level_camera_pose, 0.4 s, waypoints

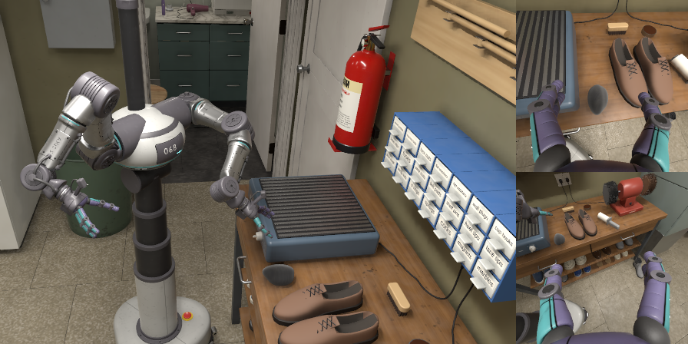R -307 661 803, 84 50 -20, -20 -5 -98, 83, tips 0 -50 96, 8 49 97, -8 49 97. L 84 808 998, 77 64 -2, -3 0 -100, 80, tips 0 46 96, 8 -46 96, -8 -46 96. Camera 1026, 3 54 84, 100 -6 0
R423665451584550480480495402083t500500500i500500500m500500500 L521702499577564498497500400080t500500500i500500500m500500500

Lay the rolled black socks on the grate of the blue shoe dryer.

R423689451 L521726499577564498497500400080
